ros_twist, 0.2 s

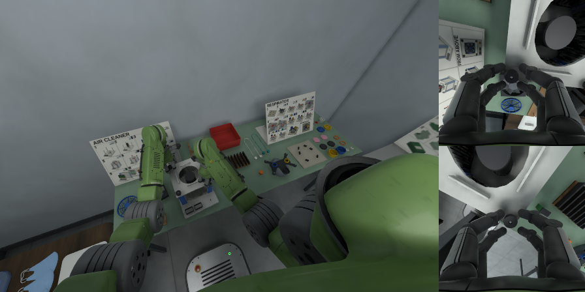R 448 -101 173, 0 0 -100, 62 -79 0, 20, tips 19 -18 147, 18 18 147, -18 18 147, -18 -18 147. L 592 76 174, 0 0 -100, -98 -20 0, 20, tips 19 18 147, 18 -18 146, -18 -18 146, -18 18 147. Base. Head -21 52. Camera 105 -27 885, 58 -22 -79, -35 -94 0

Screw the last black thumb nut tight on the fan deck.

right_twist: {linear: {x: 0.000, y: 0.000, z: 0.000}, angular: {x: 0.00, y: 0.00, z: 0.00}}
right_gripper: {position: 0.021}
right_thumb: {thumb_x: 0.000, thumb_y: 0.000, thumb_z: 0.000}
right_index: {index_x: 0.000, index_y: 0.000, index_z: 0.000}
right_middle: {middle_x: 0.000, middle_y: 0.000, middle_z: 0.000}
right_ring: {ring_x: 0.000, ring_y: 0.000, ring_z: 0.000}
left_twist: {linear: {x: 0.000, y: 0.000, z: 0.000}, angular: {x: 0.00, y: 0.00, z: 0.00}}
left_gripper: {position: 0.020}
left_thumb: {thumb_x: 0.000, thumb_y: 0.000, thumb_z: 0.000}
left_index: {index_x: 0.000, index_y: 0.000, index_z: 0.000}
left_middle: {middle_x: 0.000, middle_y: 0.000, middle_z: 0.000}
left_ring: {ring_x: 0.000, ring_y: 0.000, ring_z: 0.000}
cmd_vel: {linear: {x: 0.000, y: 0.000}, angular: {z: 0.00}}
head: {pan: 0.00, tilt: 0.00}
